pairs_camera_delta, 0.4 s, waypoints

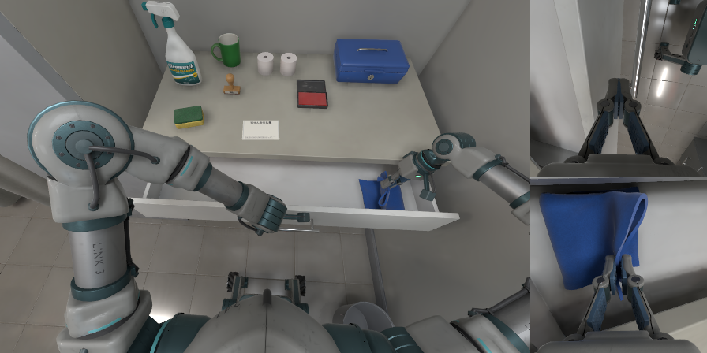R 402 26 739, -29 46 84, -96 -18 -23, 5. L 8 131 681, 1 24 97, -6 97 -24, 0. Base. Camera 1504, 0 -47 -88

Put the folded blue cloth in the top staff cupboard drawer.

R: position x=-7 y=-1 z=-1 rotation rx=+0.1 ry=-5.5 rz=+2.9 grip=+18 | L: position x=+0 y=+0 z=+0 | base forward=+0 left=+0 turn_left=+0.0
